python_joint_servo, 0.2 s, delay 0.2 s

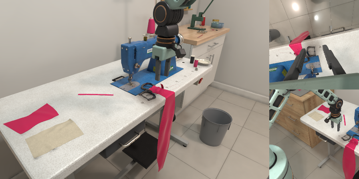R joints 21 38 8 101 -7 42 -7, 565 -146 140, 0 0 -100, 4 100 0, 47. Torso joints 123. Camera 237 392 425, 57 -66 -48, -75 -66 2
arm.servo_j([0.363, 0.661, 0.132, 1.765, -0.128, 0.727, -0.126])
arm.gripper.move(0.047)
torso.move(0.123)

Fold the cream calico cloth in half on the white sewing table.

arm.servo_j([0.141, 0.753, 0.116, 1.671, -0.117, 0.723, 0.095])
